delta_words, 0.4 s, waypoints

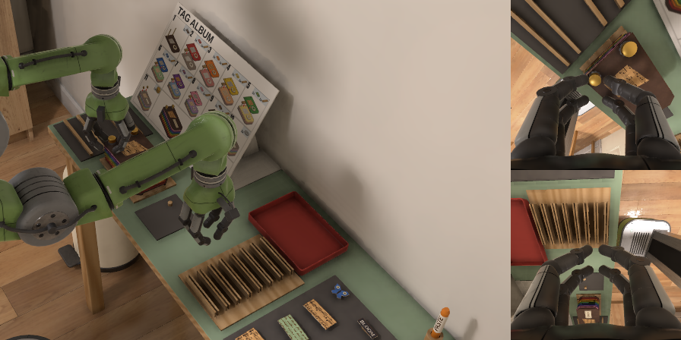R -11 1080 935, 0 100 0, -81 0 -59, 8, tips 19 -12 146, 18 12 146, -18 12 147, -18 -12 147. L -253 1161 1266, 1 100 0, 99 -1 -16, 20, tips 18 18 146, 18 -18 147, -18 -18 146, -18 18 147. Base. Camera 1239, 5 70 72, 100 -8 0

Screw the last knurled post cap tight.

R right 0 tipaway 0t500500500i500500500m500500500r500500500 L left 1 down 1 ccw 1 close 7t500494500i500501499m500505500r500492500 B500500500
